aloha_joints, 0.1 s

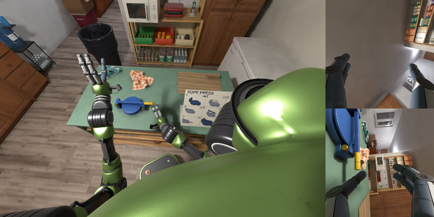R joints -27 -33 126 -28 -47 36, 457 -137 156, 100 3 4, -4 0 100, 60, tips 0 -39 145, 12 37 146, -12 38 146. L joints -20 0 135 1 -35 -1, 555 48 535, 61 -23 76, 72 -26 -65, 126, tips 0 75 145, 12 -74 147, -12 -74 147. Torso joints 689. Base. Camera 91 -29 818, 45 -22 -87, -43 -90 0
[-0.345, -0.002, 2.356, 0.011, -0.612, -0.013, 1.00, 0.000, 0.075, 0.145, 0.012, -0.074, 0.147, -0.012, -0.074, 0.147, -0.477, -0.584, 2.205, -0.492, -0.817, 0.633, 0.47, 0.000, -0.039, 0.145, 0.012, 0.037, 0.146, -0.012, 0.038, 0.146, 0.689, 0.000, 0.000, 0.000]

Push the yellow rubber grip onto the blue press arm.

[-0.345, -0.002, 2.356, 0.010, -0.612, -0.012, 1.00, 0.000, 0.075, 0.145, 0.012, -0.074, 0.147, -0.012, -0.074, 0.147, -0.475, -0.617, 2.241, -0.494, -0.816, 0.632, 0.48, 0.000, -0.040, 0.145, 0.012, 0.038, 0.146, -0.012, 0.038, 0.146, 0.689, 0.000, 0.000, 0.000]
